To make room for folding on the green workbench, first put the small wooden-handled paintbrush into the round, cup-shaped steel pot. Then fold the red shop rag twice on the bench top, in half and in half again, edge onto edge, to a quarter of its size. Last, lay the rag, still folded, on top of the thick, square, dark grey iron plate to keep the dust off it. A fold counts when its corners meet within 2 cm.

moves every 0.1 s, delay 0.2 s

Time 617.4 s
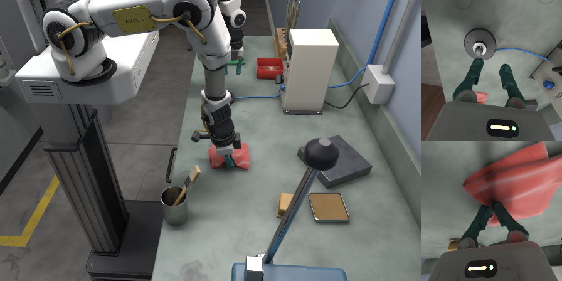C542 R514674420521598500504500600002e491548402 L518648508501600500600499497030e485525497

R499478508
R499469511
R500461513
R502459514500501500500
R510460512503503498500
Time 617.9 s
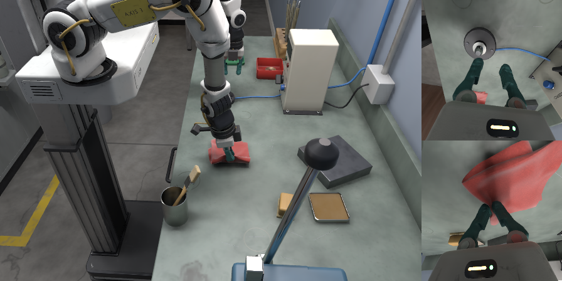C542 R514667422521598499504500600002e490541406 L518648508500600500600500497030e485525497

R520462509506506496500
R530464505509509493500
R537466502511512492500
R539469500512512491500
R537472499512511492500
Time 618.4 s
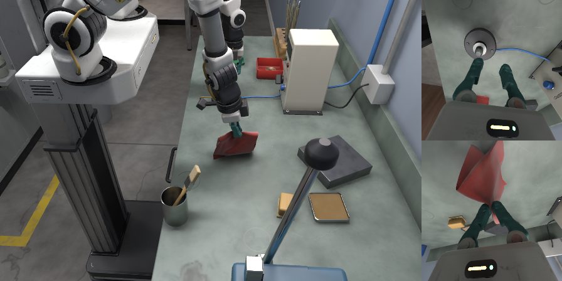C542 R520649427526597504511493599002e482525415 L518648509500600500600500497030e485525497

R528478500509509493500
R518485500506506495500
R509491501503503497500
R503496500
hold
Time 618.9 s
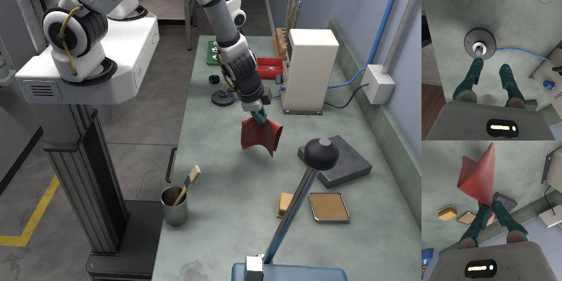C542 R536637427538591514525475594002e478522409 L518648508500600500600500497030e485525497

hold
hold
hold
hold
hold
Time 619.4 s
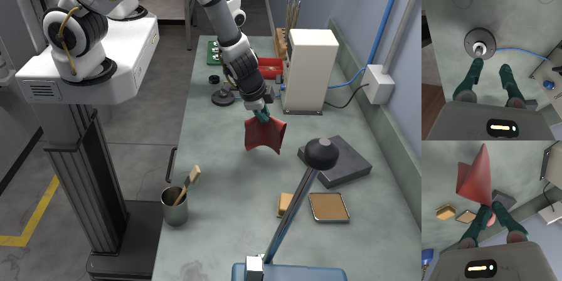C542 R537636427539591515526474593002e478522409 L518648508501600500600499497030e485525497

hold
R498499500
hold
hold
hold
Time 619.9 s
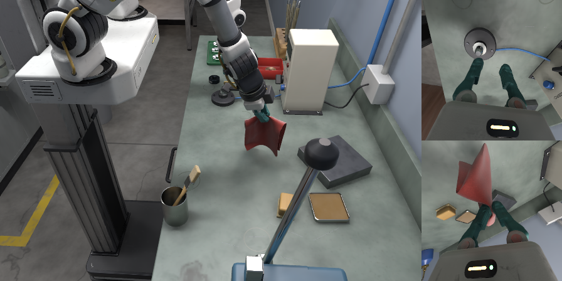C542 R537636427539591515526474593002e478522409 L518648508501600500600499497030e485525497

hold
hold
hold
hold
hold
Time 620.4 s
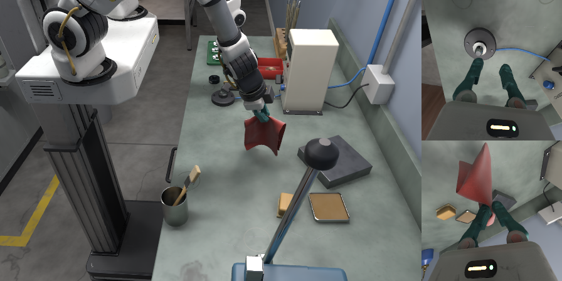C542 R537636427539591515526474593002e478522409 L518648508501600500600499497030e485525497

hold
hold
hold
hold
hold
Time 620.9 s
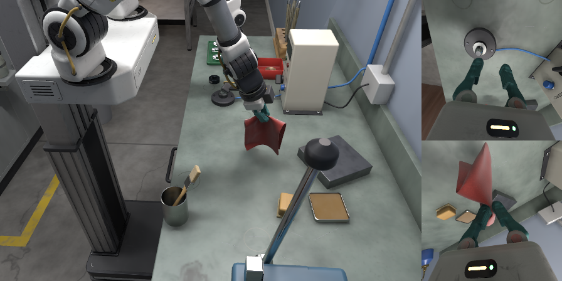C542 R537636427539591515526474593002e478522409 L518648508501600500600499497030e485525497

hold
hold
hold
hold
hold
